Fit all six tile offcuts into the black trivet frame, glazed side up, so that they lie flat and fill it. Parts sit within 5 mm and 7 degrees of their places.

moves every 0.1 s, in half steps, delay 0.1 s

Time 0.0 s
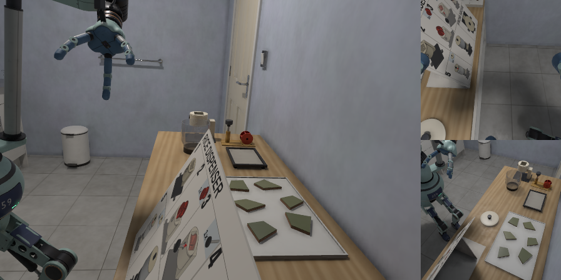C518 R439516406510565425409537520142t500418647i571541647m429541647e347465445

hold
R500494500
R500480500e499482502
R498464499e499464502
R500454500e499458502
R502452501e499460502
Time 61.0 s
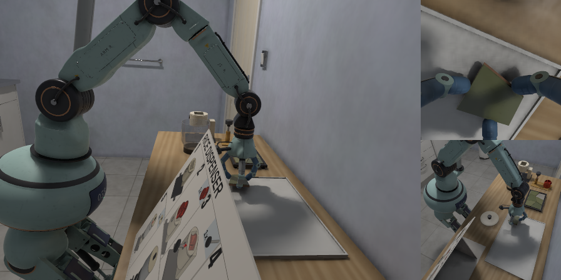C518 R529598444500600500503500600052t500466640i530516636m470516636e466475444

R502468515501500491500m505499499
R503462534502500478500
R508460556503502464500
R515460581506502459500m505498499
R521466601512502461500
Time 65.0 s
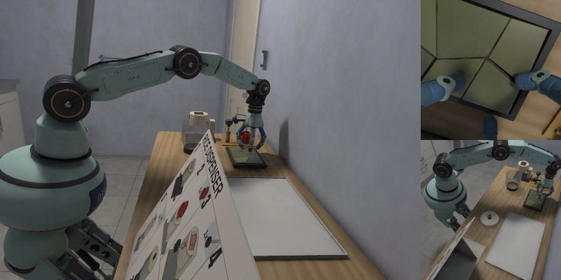C518 R549596521497599490510510599062t500461643i534519642m466519642e478512485

R497484498
R493468496501504498500t500494504i505504505m494504504
R483448490505510496500t500482504i515510505m484509504
R470430484506514494500t500478503i519511503m481511503
R451416473511524490500i514508501
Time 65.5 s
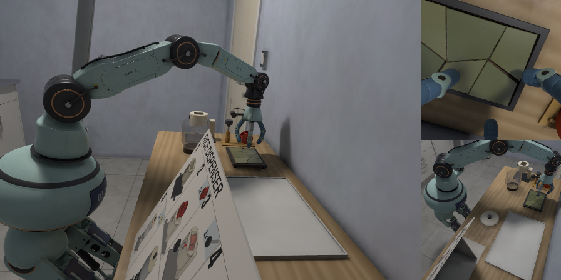C518 R547590520498600492514508599078t500453646i541523646m460523646e476504483

R436416467514532488500
R433428464514534488500
R441446470512530491500
R458466477510522494500
R469478482508516498500
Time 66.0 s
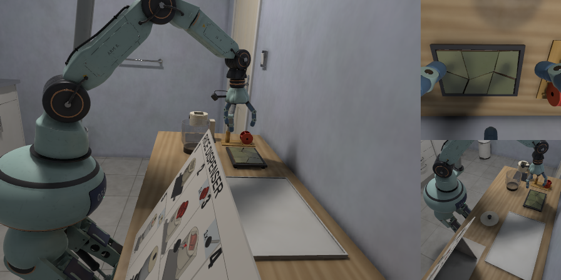C518 R531569512510599503542493590109t500437646i554531647m446531646e458472470

R482488487505510499500
R491492492
R495496497500502500500
hold
hold
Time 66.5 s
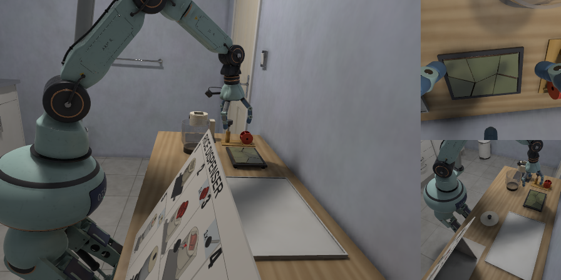C518 R527566509512599506548489587109t500437646i554531647m446531646e452466466

hold
hold
hold
hold
hold
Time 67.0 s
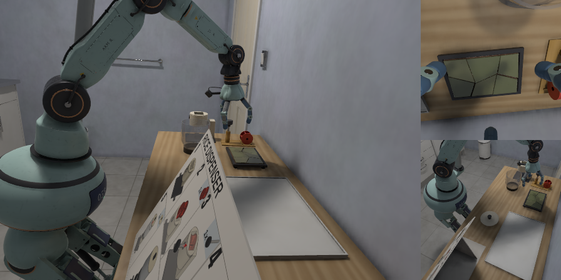C518 R527566509512599506548489587109t500437646i554531647m446531646e452466466

hold
hold
hold
hold
hold
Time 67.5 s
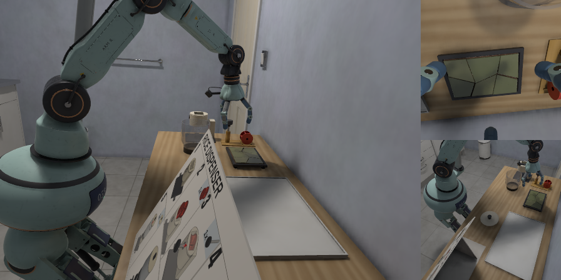C518 R527566509512599506548489587109t500437646i554531647m446531646e452466466

done
